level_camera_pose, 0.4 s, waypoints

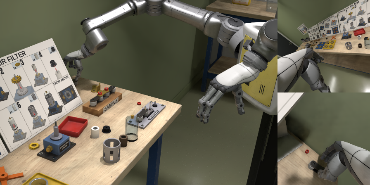R -272 695 1553, -8 100 3, -92 -8 38, 33, tips 15 26 134, 26 75 135, 6 75 135, -11 43 71. L 250 468 865, 0 100 0, 94 0 35, 104, tips 9 10 133, 25 -112 135, 6 -113 135, -11 -113 131. Base. Camera 745, 2 44 90, 100 -6 0
R432674638492600503408492538033t500500500i500500500m500500500r500500500 L562617466500600500594500535104t500500500i500500500m500500500r500500500 B500500500

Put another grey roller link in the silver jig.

R432681638493600503408492538032
